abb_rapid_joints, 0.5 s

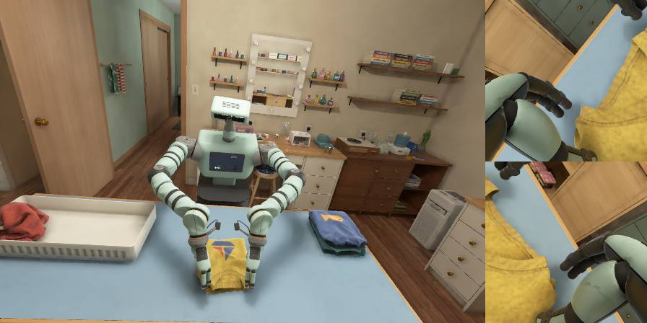R joints 96 35 -74 59 91 -69 53, 708 -71 852, -9 -2 -100, 96 27 -9, 52, tips 12 7 104, 18 72 105, 4 71 106. L joints 101 38 -86 64 93 -66 65, 702 84 853, -9 1 -100, -99 13 9, 52, tips 13 -7 104, 18 -72 105, 3 -72 105. Torso joints 156. Base. Camera 1220 -53 1514, -91 12 -41, 8 99 11
T_ROB_R: MoveAbsJ [95.9,34.8,-74.0,59.3,90.5,-68.7,52.7], vmax, fine, tool0;
T_ROB_R: g_MoveTo 51.9;
T_ROB_R: Set_thumb [12.2,7.0,104.5];
T_ROB_R: Set_index [17.8,71.5,105.5];
T_ROB_R: Set_middle [3.5,71.5,105.5];
T_ROB_L: MoveAbsJ [101.4,37.9,-86.0,63.7,93.1,-66.0,65.5], vmax, fine, tool0;
T_ROB_L: g_MoveTo 52.4;
T_ROB_L: Set_thumb [12.9,-6.8,104.3];
T_ROB_L: Set_index [17.8,-71.9,105.0];
T_ROB_L: Set_middle [3.0,-71.5,105.1];
Set_torso [155.9];
Set_base [0.0,0.0,0.0];

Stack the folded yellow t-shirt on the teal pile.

T_ROB_R: MoveAbsJ [92.6,32.9,-74.6,57.3,86.7,-64.6,51.6], vmax, fine, tool0;
T_ROB_R: g_MoveTo 52.3;
T_ROB_R: Set_thumb [12.2,7.1,104.5];
T_ROB_R: Set_index [17.7,70.8,105.5];
T_ROB_R: Set_middle [3.5,71.2,105.5];
T_ROB_L: MoveAbsJ [97.9,35.9,-86.6,62.0,88.9,-62.3,65.5], vmax, fine, tool0;
T_ROB_L: g_MoveTo 52.8;
T_ROB_L: Set_thumb [13.2,-7.0,104.3];
T_ROB_L: Set_index [17.8,-72.1,105.0];
T_ROB_L: Set_middle [3.1,-71.0,105.1];
Set_base [0.2,0.0,0.0];
